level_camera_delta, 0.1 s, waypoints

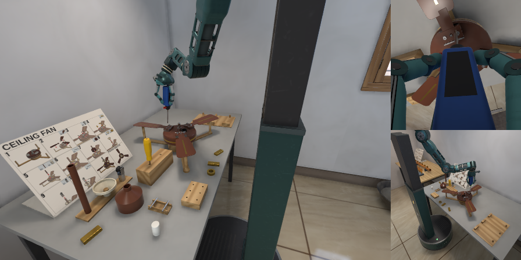R -165 260 982, 2 100 -5, 95 0 31, 39, tips 0 -27 151, 29 16 153, -21 12 156. Base. Camera 1249, -1 41 91, 100 3 0

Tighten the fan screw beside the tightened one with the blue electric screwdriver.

R499500498499500496485t500524488i465481480m511493495 B500500500
